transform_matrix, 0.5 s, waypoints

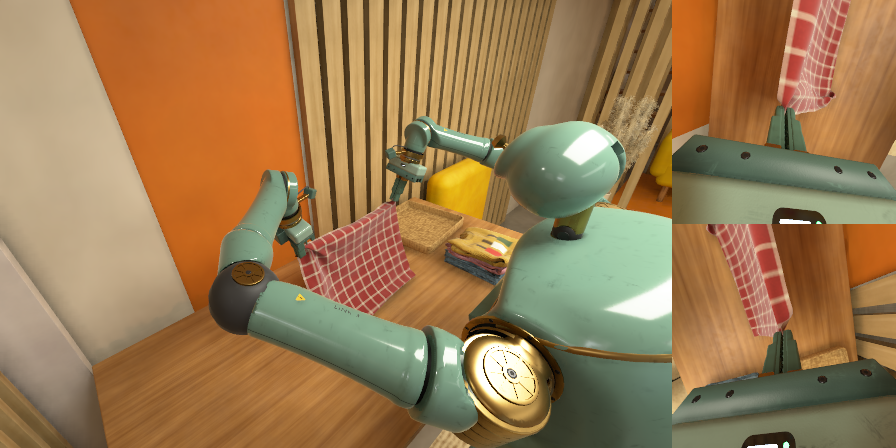R 606 -215 1046, 17 31 -93, 98 -1 17, 2. L 605 162 1028, 17 -24 -96, -98 0 -18, 2. Base. Camera 38 505 1477, 67 -55 -50, -66 -74 -6
right matrix: -0.046 0.985 0.168 0.606 0.950 -0.009 0.313 -0.215 0.310 0.174 -0.935 1.046; gripper: 0.002
left matrix: -0.044 -0.984 0.171 0.605 -0.970 0.002 -0.242 0.162 0.238 -0.176 -0.955 1.028; gripper: 0.002
base: 0.000 0.000 0.000

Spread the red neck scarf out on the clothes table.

right matrix: -0.075 0.974 0.215 0.629 0.938 -0.004 0.347 -0.215 0.339 0.227 -0.913 1.128; gripper: 0.000
left matrix: -0.071 -0.974 0.216 0.634 -0.961 0.008 -0.278 0.162 0.269 -0.228 -0.936 1.110; gripper: 0.000
